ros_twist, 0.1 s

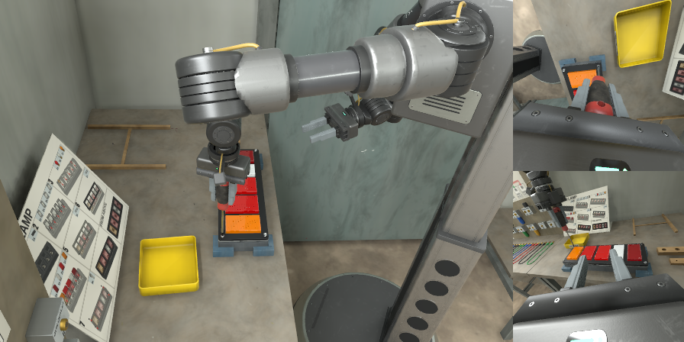R 333 -15 200, 69 69 -21, 71 -71 0, 41. L 437 315 195, 0 0 -100, 99 14 0, 32. Base. Camera 94 1015 967, 27 -70 -66, -91 -40 6

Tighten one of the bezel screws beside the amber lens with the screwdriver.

right_twist: {linear: {x: 0.000, y: 0.000, z: 0.000}, angular: {x: 0.00, y: 0.00, z: 0.00}}
right_gripper: {position: 0.041}
left_twist: {linear: {x: -0.005, y: 0.000, z: 0.000}, angular: {x: 0.03, y: 0.00, z: -1.99}}
left_gripper: {position: 0.000}
cmd_vel: {linear: {x: 0.000, y: 0.000}, angular: {z: 0.00}}
